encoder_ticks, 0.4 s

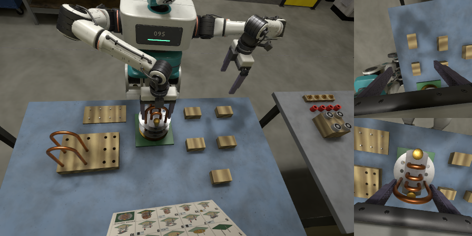R joints 120 10 -114 86 122 -77 64, 458 -19 181, 0 0 -100, -3 100 0, 101. L joints 129 69 -96 119 118 -109 -34, 330 308 280, 0 0 -100, 100 4 0, 128. Torso joints 327. Base. Camera 898 -77 872, -52 18 -84, 11 98 15
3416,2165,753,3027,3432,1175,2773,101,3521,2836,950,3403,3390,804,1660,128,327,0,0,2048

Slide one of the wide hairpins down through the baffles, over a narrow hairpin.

3394,2162,736,3039,3413,1205,2782,112,3522,2836,951,3402,3390,803,1660,128,326,0,0,2048
